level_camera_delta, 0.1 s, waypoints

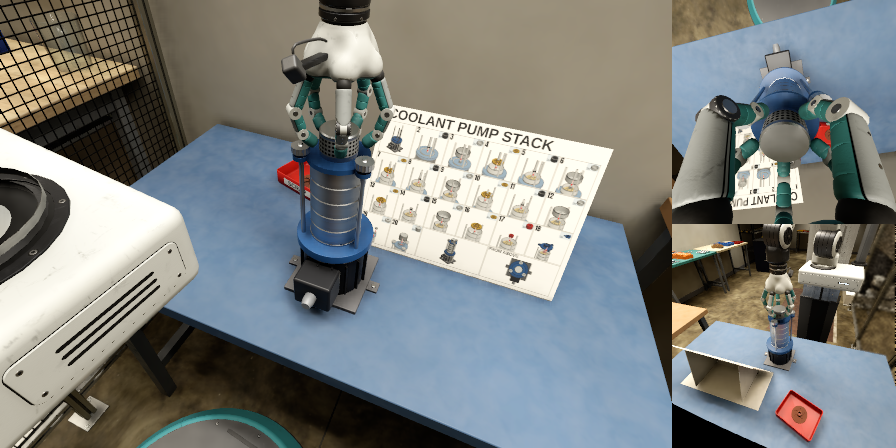R 14 260 475, 0 100 0, -4 0 100, 69, tips 0 -41 146, 39 -12 146, 26 35 146, -25 35 146, -40 -12 146. Base. Camera 584, 2 68 73, 100 -3 0

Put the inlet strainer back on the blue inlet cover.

R500501500500501500513t500493500i507498501m503505500r497505500l493497500 B500501500
